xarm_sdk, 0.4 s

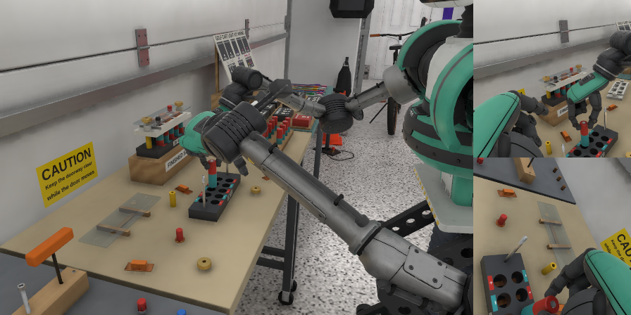R 549 4 948, 0 0 -100, 71 71 0, 6, tips 15 32 124, 16 61 125, 7 45 62, -10 43 55, -22 42 51. L 470 172 1051, 0 -65 -76, -82 43 -37, 72, tips 15 12 123, 15 -106 124, 6 -43 74, -10 -40 66, -21 -39 60. Base. Camera 278 766 1298, 24 -89 -38, -96 -27 0
right.set_servo_cartesian([548.8, 4.0, 947.5, 179.8, 0.2, 135.0])
right.set_gripper_position(52)
right.move_thumb(15.4, 32.1, 124.2)
right.move_index(16.5, 60.8, 125.4)
right.move_middle(6.6, 45.1, 62.2)
right.move_ring(-10.4, 43.4, 55.4)
right.move_little(-22.0, 41.9, 50.6)
left.set_servo_cartesian([470.2, 171.6, 1051.2, -154.1, -32.1, -132.3])
left.set_gripper_position(635)
left.move_thumb(15.1, 12.2, 123.0)
left.move_index(15.3, -105.8, 123.6)
left.move_middle(6.1, -43.2, 74.1)
left.move_ring(-9.7, -40.0, 66.1)
left.move_little(-20.9, -38.7, 59.9)
base.move(0.0, 0.0, 0.0)

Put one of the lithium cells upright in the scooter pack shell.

right.set_servo_cartesian([553.5, 3.5, 938.8, 179.2, 0.6, 135.0])
right.set_gripper_position(0)
right.move_thumb(20.4, 62.1, 111.2)
right.move_index(20.8, 32.3, 111.6)
right.move_middle(6.6, 45.2, 62.2)
right.move_ring(-10.6, 43.7, 55.2)
right.move_little(-21.6, 41.8, 50.6)
left.set_servo_cartesian([470.1, 171.5, 1051.4, -154.0, -32.1, -132.3])
left.set_gripper_position(633)
left.move_thumb(15.1, 12.3, 123.6)
left.move_index(15.2, -106.0, 124.0)
left.move_middle(6.2, -43.2, 74.0)
left.move_ring(-9.7, -39.6, 66.7)
left.move_little(-20.7, -38.7, 59.8)
